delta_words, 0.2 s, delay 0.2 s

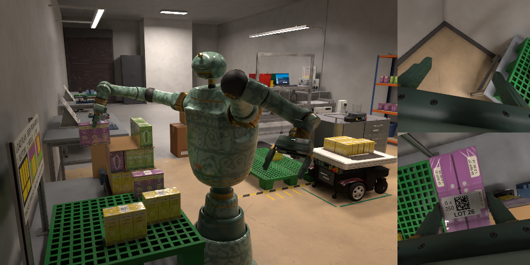R -605 323 1673, -31 94 -12, -37 -1 93, 75. L 268 323 894, -51 66 -56, -74 0 67, 110. Base. Camera 838, 0 22 98, 100 0 0

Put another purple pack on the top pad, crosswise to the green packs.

R right 20 up 12 away 100 tipnear 1 tipleft 1 close 12 L right 1 tipaway 0
